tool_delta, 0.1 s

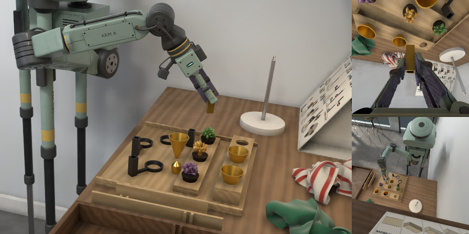R 129 398 1116, 60 79 9, -15 0 99, 18. Base. Camera 619, 3 39 92, 100 -9 0

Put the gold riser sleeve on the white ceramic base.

R461525507501500502491 B500500500
